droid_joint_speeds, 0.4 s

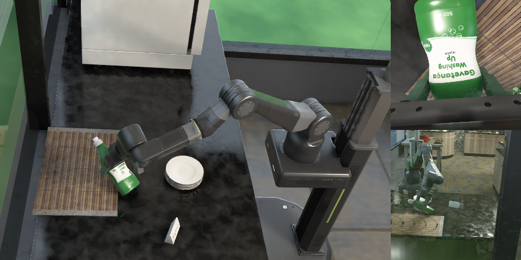R joints -23 68 36 -23 68 77, 812 162 69, 26 -28 -92, 73 68 0, 78. Torso joints 488. Camera 813 1412 1467, -15 -71 -69, -99 9 13

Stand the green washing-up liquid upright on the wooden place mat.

[-0.07, -0.07, 0.20, -0.27, -0.13, 0.22, 0.38, 0.000]
